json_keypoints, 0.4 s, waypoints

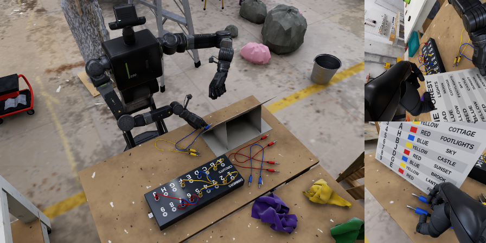R 327 262 32, -18 46 -87, 93 36 0, 17, tips 17 24 106, 17 69 107, 6 43 74, -10 40 66, -22 39 59. L 433 302 334, 42 10 -90, -25 97 -1, 16, tips 17 -25 106, 17 -69 108, 7 -44 74, -10 -40 66, -21 -39 59. Base. Camera 1244 -332 1365, -57 29 -77, 48 88 -3
{"right": {"points": [349.0, 206.8, 136.2, 309.9, 255.7, 32.2, 344.4, 269.2, 32.2], "thumb": [17.5, 24.3, 106.0], "index": [17.1, 69.2, 107.4], "middle": [5.9, 43.5, 74.4], "ring": [-9.7, 40.3, 66.1], "little": [-21.6, 38.6, 59.3]}, "left": {"points": [383.0, 289.3, 442.4, 428.4, 319.2, 333.9, 437.5, 284.1, 334.1], "thumb": [16.9, -25.1, 106.1], "index": [17.0, -69.1, 107.7], "middle": [6.6, -43.7, 73.8], "ring": [-9.8, -40.3, 66.3], "little": [-20.9, -39.3, 59.3]}, "base": [0.0, 0.0, 0.000]}

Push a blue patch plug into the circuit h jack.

{"right": {"points": [343.5, 205.6, 118.6, 306.7, 256.6, 14.7, 342.3, 268.8, 14.9], "thumb": [17.7, 24.8, 106.0], "index": [16.4, 69.0, 107.6], "middle": [5.9, 43.6, 75.0], "ring": [-9.7, 40.1, 65.3], "little": [-21.4, 38.7, 59.4]}, "left": {"points": [382.8, 289.8, 442.5, 428.0, 319.9, 333.9, 437.4, 283.9, 334.2], "thumb": [17.0, -24.2, 106.8], "index": [16.9, -69.0, 107.7], "ring": [-9.9, -40.5, 65.5], "little": [-20.7, -39.3, 59.4]}, "base": [-0.3, 0.2, 0.000]}
